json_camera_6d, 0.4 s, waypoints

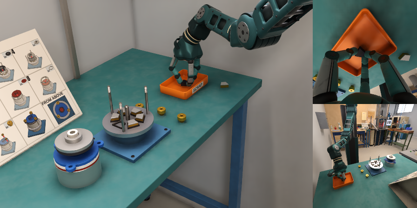R 111 -79 1316, 6 86 51, 92 15 -36, 12, tips 0 -29 152, 6 3 153, -6 3 153. Base. Camera 1494, -6 -86 -51
{"arm": {"position": [0.111, -0.079, 1.316], "rotation": [0.380, -0.488, 0.786, 0.923, 0.147, -0.355], "gripper": 0.012, "thumb": [0.000, -0.029, 0.152], "index": [0.006, 0.003, 0.153], "middle": [-0.006, 0.003, 0.153]}, "base": [0.000, 0.000, 0.000]}

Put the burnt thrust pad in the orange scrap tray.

{"arm": {"position": [0.111, -0.075, 1.319], "rotation": [0.380, -0.489, 0.785, 0.923, 0.149, -0.354], "gripper": 0.000, "thumb": [0.000, -0.022, 0.150], "index": [-0.006, -0.004, 0.145], "middle": [0.006, -0.004, 0.145]}, "base": [0.000, 0.000, 0.000]}
